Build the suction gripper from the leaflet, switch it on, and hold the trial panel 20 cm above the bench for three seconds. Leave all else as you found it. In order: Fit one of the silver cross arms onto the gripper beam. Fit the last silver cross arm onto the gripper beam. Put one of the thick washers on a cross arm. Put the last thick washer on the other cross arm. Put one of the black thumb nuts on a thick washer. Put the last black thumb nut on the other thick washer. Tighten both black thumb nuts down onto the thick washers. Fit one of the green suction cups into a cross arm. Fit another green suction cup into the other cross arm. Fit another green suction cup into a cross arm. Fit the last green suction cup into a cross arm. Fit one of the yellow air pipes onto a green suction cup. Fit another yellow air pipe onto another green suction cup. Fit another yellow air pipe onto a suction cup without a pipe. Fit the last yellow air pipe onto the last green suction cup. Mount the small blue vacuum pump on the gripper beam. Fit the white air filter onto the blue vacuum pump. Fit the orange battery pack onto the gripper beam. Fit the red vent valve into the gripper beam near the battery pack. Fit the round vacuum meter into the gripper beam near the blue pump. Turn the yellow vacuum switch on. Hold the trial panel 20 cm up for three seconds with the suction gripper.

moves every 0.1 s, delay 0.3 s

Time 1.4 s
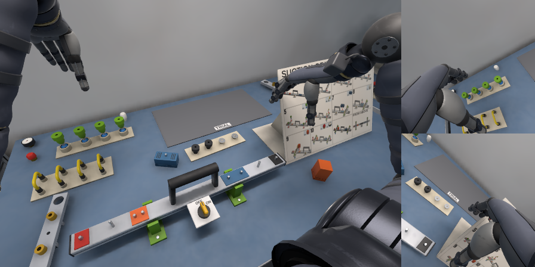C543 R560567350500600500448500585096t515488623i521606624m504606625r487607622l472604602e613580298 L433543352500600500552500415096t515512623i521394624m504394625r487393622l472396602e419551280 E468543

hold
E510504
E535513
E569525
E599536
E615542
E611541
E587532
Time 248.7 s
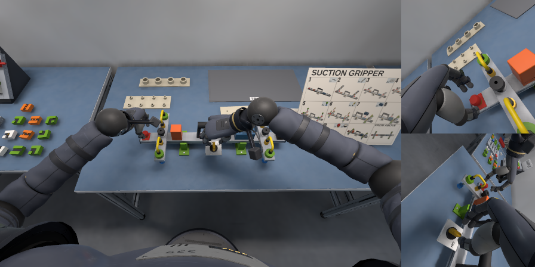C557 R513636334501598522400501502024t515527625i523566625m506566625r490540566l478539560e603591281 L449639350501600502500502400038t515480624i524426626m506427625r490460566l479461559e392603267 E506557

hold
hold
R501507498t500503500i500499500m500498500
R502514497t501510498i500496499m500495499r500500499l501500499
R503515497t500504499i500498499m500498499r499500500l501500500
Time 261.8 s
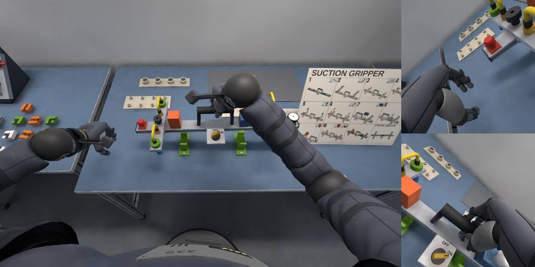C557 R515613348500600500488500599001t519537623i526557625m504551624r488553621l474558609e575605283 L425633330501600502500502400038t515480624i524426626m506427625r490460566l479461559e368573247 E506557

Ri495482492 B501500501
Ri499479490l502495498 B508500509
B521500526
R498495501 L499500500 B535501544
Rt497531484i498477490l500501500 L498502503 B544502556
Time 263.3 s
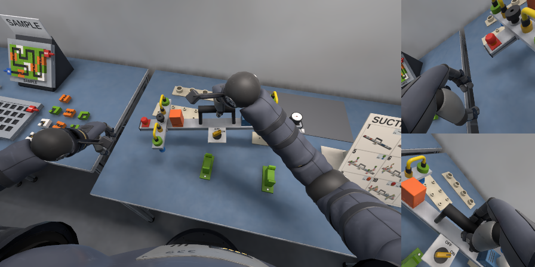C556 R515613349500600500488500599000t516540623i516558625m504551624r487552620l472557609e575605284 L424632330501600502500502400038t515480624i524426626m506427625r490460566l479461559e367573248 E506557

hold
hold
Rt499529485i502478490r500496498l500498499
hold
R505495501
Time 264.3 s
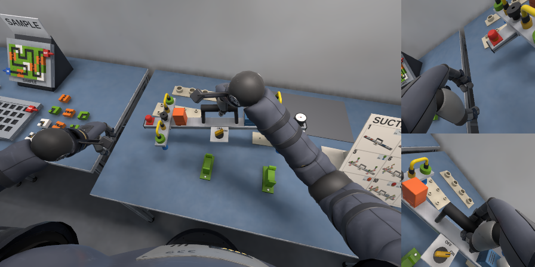C557 R519613350500600500488500599000t517540622i517558625m504551624r487550620l472557608e577605283 L425633330501600502500502400038t515480624i524426626m506427625r490460566l479461559e368573247 E506557

R534499515501502500500i503477490l502498500
R535498514501502500500
R536496514501502499500
R536495514501502499500
R536495515501502500500
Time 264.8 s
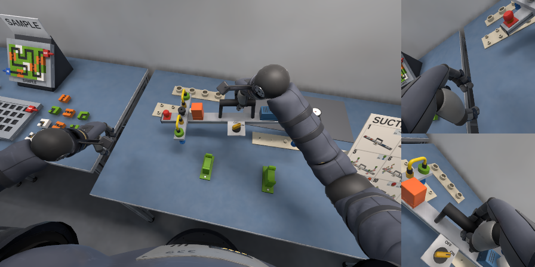C557 R535615357500600500490500600000t516540622i518558625m504551624r487551620l473557609e586604280 L425633330501600502500502400038t515480624i524426626m506427625r490460566l479461559e367573247 E506557

R535496515501502500500
R534497514501502500500
R534498513501502500500
R534499512500502500500
R534498513500502500500
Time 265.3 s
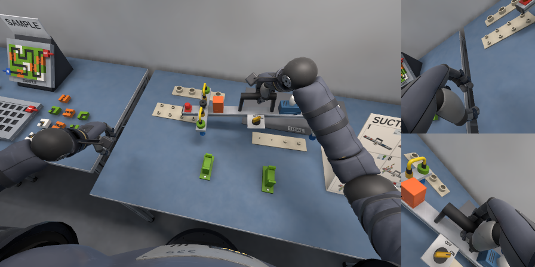C557 R555617365500600500494500600000t516540622i518558625m504551624r487551620l473557609e594600278 L424633330501600502500502400038t515480624i524426626m506427625r490460566l479461559e367573247 E506557

R533497514501502499500
R533497514501502499500t500528486i502478491m500495498r501495498l501497499
R533497514501502500500
R533496514501502500500
R534497513501503499500
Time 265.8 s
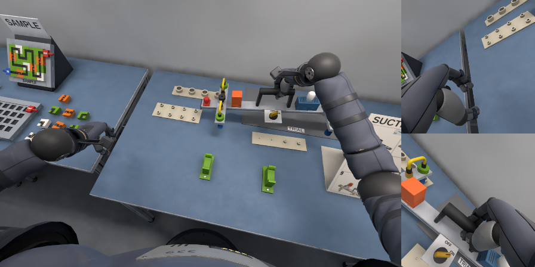C557 R573619373500600499497501600000t516540622i518558625m504551624r487551620l473557609e599597277 L424633330501600502500502400038t515480624i524426626m506427625r490460566l479461559e367573247 E506557

R534499512
R534499513501502500500
R535498515501502500500
R533499516t503531483i502479491m501494496r501497499l500499500
R530503515
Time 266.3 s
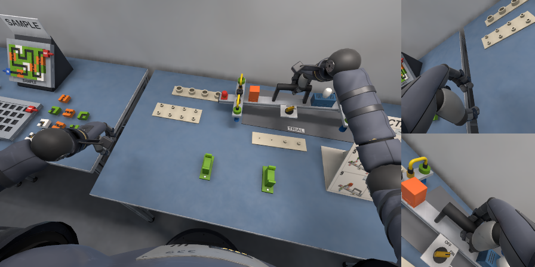C557 R591622381500600499501501600000t517540622i518558625m504550624r487550620l473557609e602593279 L424633330501600502500502400038t515480624i524426626m506427625r490460566l479461559e367573247 E506557

R522507511
R515509507501501499500
R508508503
R503505500
R499500499
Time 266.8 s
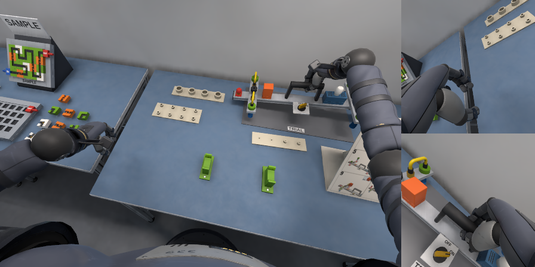C557 R607628389500600499503501600000t518541622i518558625m505550623r488550621l473557609e601587285 L424633330501600502500502400038t515480624i524426626m506427625r490460566l479461559e367573247 E506557

hold
Rm500495497l501498499
hold
hold
hold
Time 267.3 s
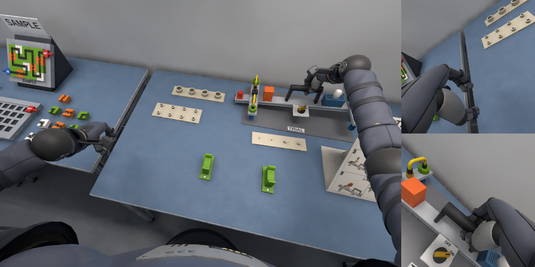C557 R609632390500600500503500600000t518541622i519558625m505550623r488550621l473557609e600587286 L424633330501600502500502400038t515480624i524426626m506427625r490460566l479461559e367573247 E506557

R499492498
R498491498
R498491498
Rt501530484r501496498l501499500
hold
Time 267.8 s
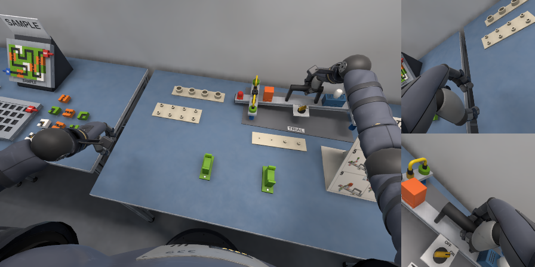C557 R609632390500600500503500600000t518541622i519558625m504550623r488550621l473557609e600587286 L424633330501600502500502400038t515480624i524426626m506427625r490460566l479461559e367573247 E506557

hold
R499493498501500501500
R499495498501500502500
R499497498501500504500
R499497499501499504500
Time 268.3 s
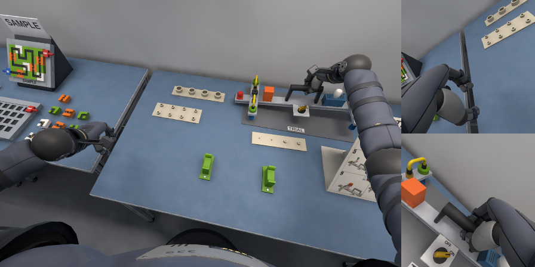C557 R609632390500600500503500600000t518541622i519558625m504550623r488550621l474557609e600587286 L424633330501600502500502400038t515480624i524426626m506427625r490460566l479461559e367573247 E506557

R499496500501499504500
R499496500502500504500
R500497499502500504500
R500498498
R499498498
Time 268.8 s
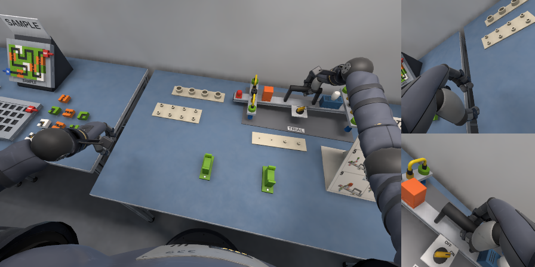C557 R609634390493600501503499600000t518541622i519558625m504550623r488550621l474557609e599587286 L424633330501600502500502400038t515480624i524426626m506427625r490460566l479461559e367573247 E506557

R498498499
R499498499
R500498499
R499498498
R498499498t500529484m500496498r500497498l501498499
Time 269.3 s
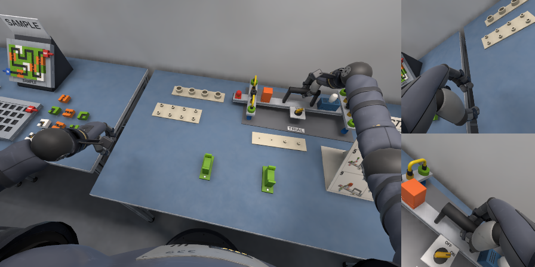C557 R609637390490600502503498600000t518541622i519558625m504550623r488549620l474557609e599588287 L424633330501600502500502400038t515480624i524426626m506427625r490460566l479461559e367573247 E506557

R498499498
R499499499
R500498499500500499500
R500500499
R499502499
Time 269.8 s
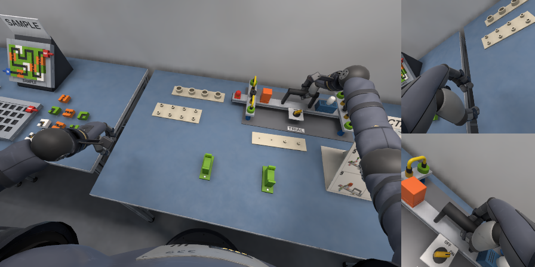C557 R609639390490599502503498600000t517541622i519558625m504550623r488550620l474557609e598588287 L424633330501600502500502400038t515480624i524426626m506427625r490460566l479461559e367573247 E506557

hold
hold
R499497498
R499492498
R499487498
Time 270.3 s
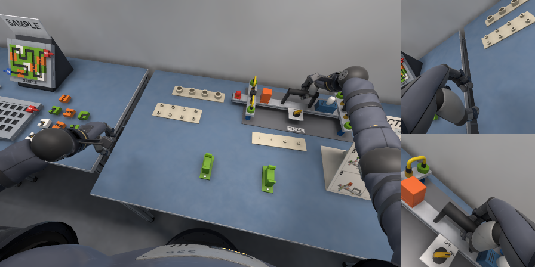C556 R609640391490599503503497600000t517541622i519557624m504550623r488549620l474557609e598588288 L424633330501600502500502400038t515480624i524426626m506427625r490460566l479461559e367573248 E506557

R500482499
R500475499t503529484m501495497r500498499l499499500
R500467500
R500460500
R500454499
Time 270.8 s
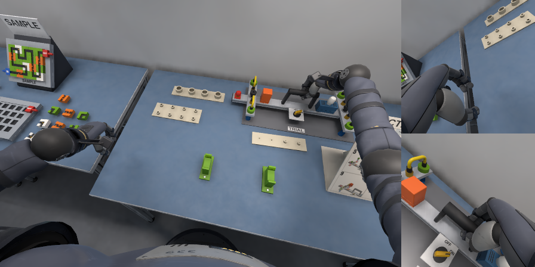C557 R609639389490599501503500600000t517541622i519558625m504550623r488550620l474558609e598588286 L424633330501600501500501400038t515480624i524426626m506427625r490460566l479461559e367573246 E506557

R499451498e511487501
R498451498e510487501
R498451498e508485503
R497450499e505485505
R497448500e504482507
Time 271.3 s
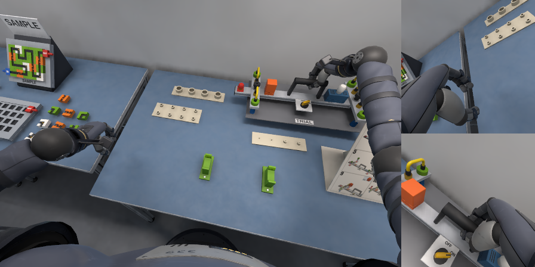C557 R609623389491600501503499600000t518541622i519558625m505550623r487550620l472558609e602585286 L424633330501600501500501400038t515480624i524426626m506427625r490460566l479461559e367573246 E506557

R499448500e503480508
R500447499e503479508
R499449498e503480507
R498454498e503479508
R497459498
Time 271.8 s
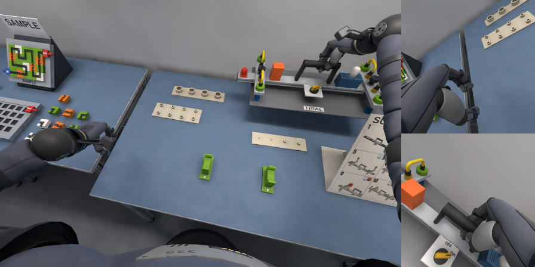C557 R609603390490600501503499600000t518541622i519558625m505550623r487550620l472558609e604578288 L424633330501600501500501400038t515480624i524426626m506427625r490460566l479461559e367573246 E506557

R497465498
R497472497
R497480497
hold
R498487497
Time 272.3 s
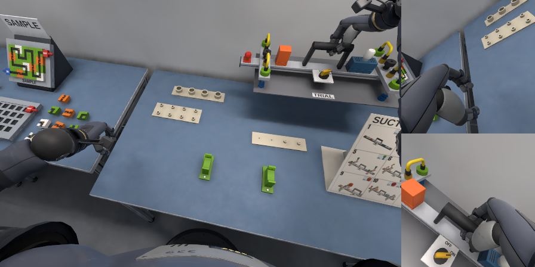C557 R609587390490600501503499600000t518541622i519558625m505550623r487550620l472558609e605570292 L424633330501600501500501400038t515480624i524426626m506427625r490460566l479461559e367573246 E506557

hold
hold
hold
hold
R497486496
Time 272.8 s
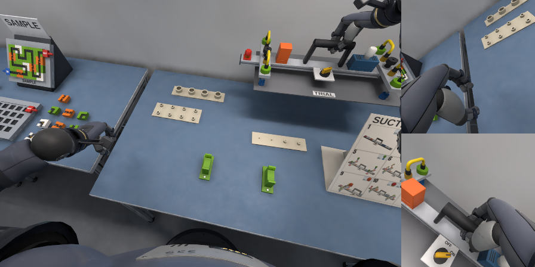C557 R609586390490600501503499600000t518541622i519558625m505550623r487550620l472558609e605569292 L424633330501600501500501400038t515480624i524426626m506427625r490460566l479461559e367573246 E506557

R497485496
R497486496
hold
hold
hold
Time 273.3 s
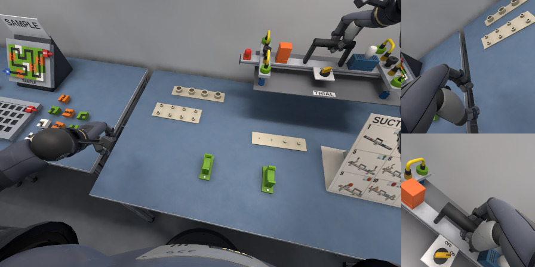C557 R609585390490600501503499600000t518541622i519558625m505550623r487550620l472558609e605569292 L424633330501600501500501400038t515480624i524426626m506427625r490460566l479461559e367573246 E506557

hold
hold
hold
hold
hold
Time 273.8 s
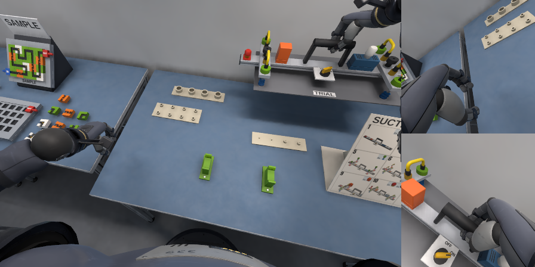C557 R608586390490600501503499600000t518541622i519558625m505550623r487550620l472558609e605569292 L424633330501600501500501400038t515480624i524426626m506427625r490460566l479461559e367573246 E506557

hold
hold
hold
hold
hold
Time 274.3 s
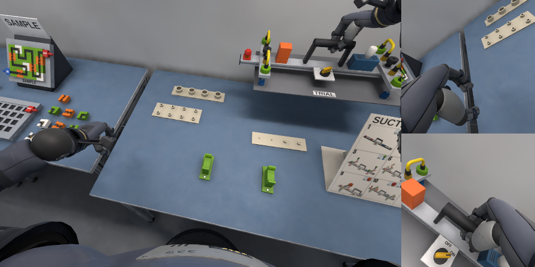C557 R608586390490600501503499600000t518541622i519558625m505550623r487550620l472558609e605569292 L424633330501600501500501400038t515480624i524426626m506427625r490460566l479461559e367573246 E506557

hold
hold
hold
hold
hold
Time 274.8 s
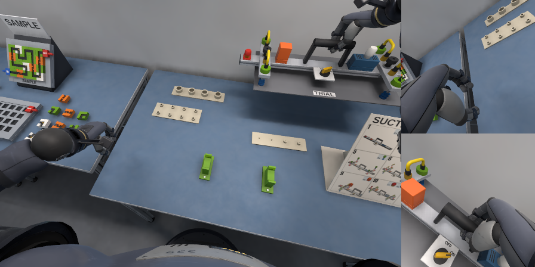C557 R608586390490600501503499600000t518541622i519558625m505550623r487550620l472558609e605569292 L424633330501600501500501400038t515480624i524426626m506427625r490460566l479461559e367573246 E506557

hold
hold
hold
hold
hold
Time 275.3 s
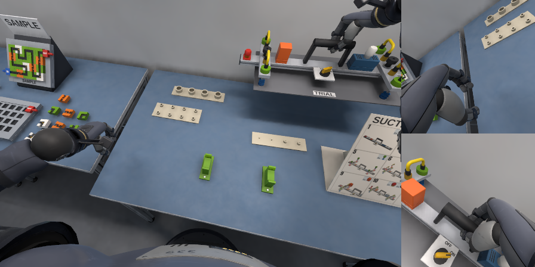C557 R608586390490600501503499600000t518541622i519558625m505550623r487550620l472558609e605569292 L424633330501600501500501400038t515480624i524426626m506427625r490460566l479461559e367573246 E506557

hold
hold
hold
hold
hold
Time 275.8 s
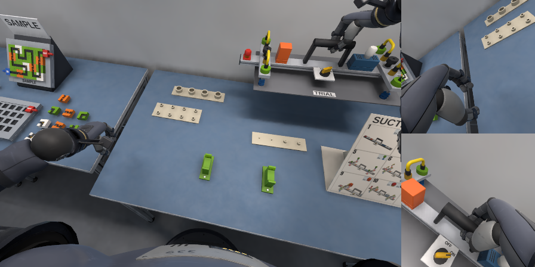C557 R608586390490600501503499600000t518541622i519558625m505550623r487550620l472558609e605569292 L424633330501600501500501400038t515480624i524426626m506427625r490460566l479461559e367573246 E506557

hold
hold
hold
hold
hold
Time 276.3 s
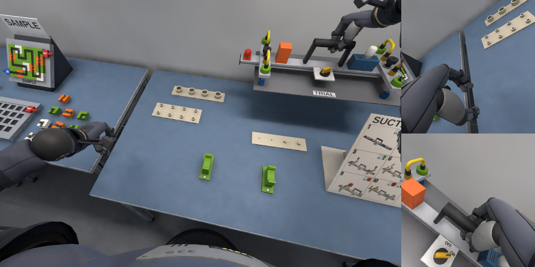C557 R608586390490600501503499600000t518541622i519558625m505550623r487550620l472558609e605569292 L424633330501600501500501400038t515480624i524426626m506427625r490460566l479461559e367573246 E506557

hold
hold
hold
hold
R498494496
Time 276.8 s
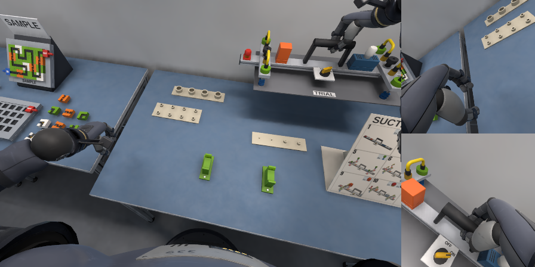C557 R608586390490600501503499600000t518541622i519558625m505550623r487550620l472558609e605569292 L424633330501600501500501400038t515480624i524426626m506427625r490460566l479461559e367573246 E506557

R498501496
R498511496
R497517497
R498522497
R498525498
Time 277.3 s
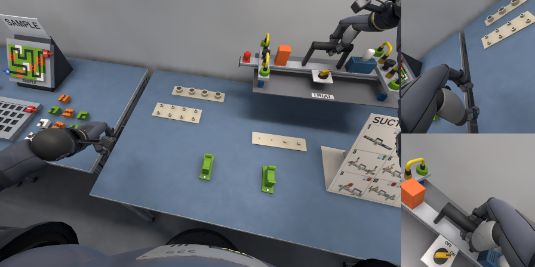C557 R608589390490600501503499600000t518541622i519558625m505550623r487550620l472558609e606570291 L424633330501600502500502400038t515480624i524426626m506427625r490460566l479461559e367573247 E506557

R499527497
R498528496
R498528497
R498527498
R498525498
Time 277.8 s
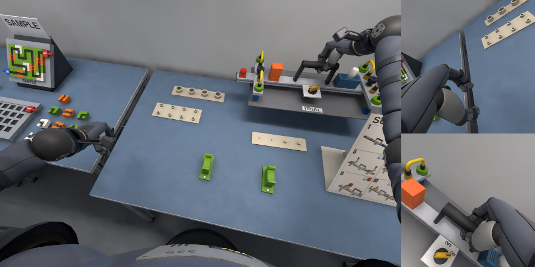C557 R608608390490600501503499600000t518541622i519558625m505550623r487550620l472558609e604578288 L424633330501600501500501400038t515480624i524426626m506427625r490460566l479461559e367573246 E506557

R497521498
R498516498
R500510497
R500504497
R499501498
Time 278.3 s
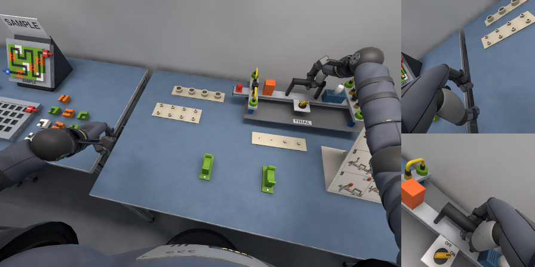C557 R608627390490600501503499600000t518541622i519558625m505550623r487550620l472558609e601585286 L424633330501600501500501400038t515480624i524426626m506427625r490460566l479461559e367573246 E506557

R499499498
R499498498
R499497498
R499498498
R498497498
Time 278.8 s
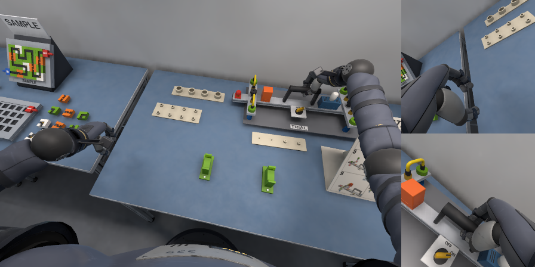C557 R608635390490600501503499600000t518541622i519558625m505550623r487550620l472558609e599587286 L424633330501600501500501400038t515480624i524426626m506427625r490460566l479461559e367573246 E506557

R498497499
R498497499
R498497498
hold
R499497498
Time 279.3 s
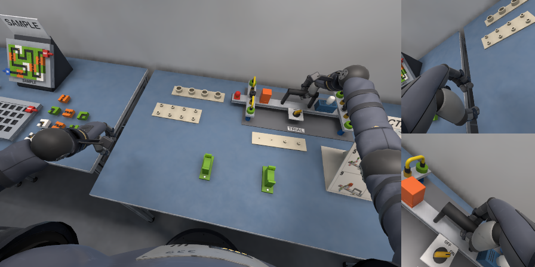C557 R608639390490599502503498600000t518541622i519558625m505550623r487550620l472558609e598588286 L424633330501600502500502400038t515480624i524426626m506427625r490460566l479461559e367573247 E506557

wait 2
R499498498
R499500498
R499501498
R498509499t501522489i501484494m500497498
Rt500508497i501494498m500499499r500499500l500499500
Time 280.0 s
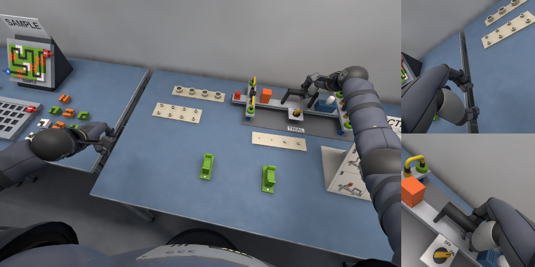C557 R609640390490600503503498600000t518542622i519558624m505550623r487550620l472558609e598588287 L424633330501600502500502400038t515480624i524426626m506427625r490460566l479461559e367573247 E506557

R498505498t500498501i500502500m500502501r500502501l500501500
R499502498t500495501i499503500m500504501r500504501l500502500
R499501498t500494501i499504500m500505501r500505500l500503500
Rt500494500i499504500m500505500r500505500l500505500
R500498498t499486502i501512501m500517502r500516501l499513500
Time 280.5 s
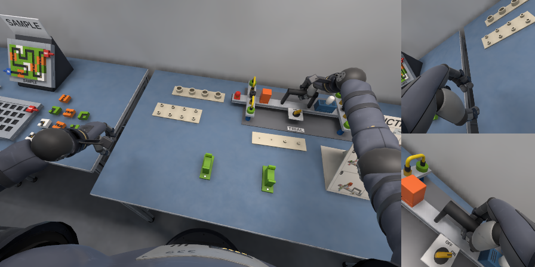C556 R608641391490599503503497600000t518543621i519558624m505549622r488550620l472559609e598588288 L424633330501600502500502400038t515480624i524426626m506427625r490460566l479461559e367573248 E506557

R501490499t498477502i501519501m500521502r500520501l500516500
R501482500t498478502i501518501m500523502r500523501l499517500
R500477501t499485501i502510500m499516501l501513500
R499476500r500509500
R500474499i501501500
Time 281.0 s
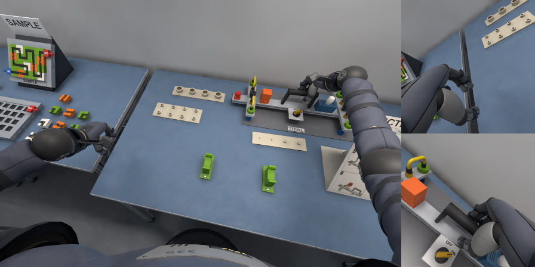C556 R608638390491600502503498600036t516522624i519575625m505570625r488570621l472575610e598588287 L425633330501600502500502400038t515480624i524426626m506427625r490460566l479461559e367573248 E506557

R501473497t500499500m500501500
R501469490e515495492
R500466482t500497500i500503500m500503500r500504500l500503500
R500466474t500488500i500512500m500512500r500512500l501507499
R498468469l500509497
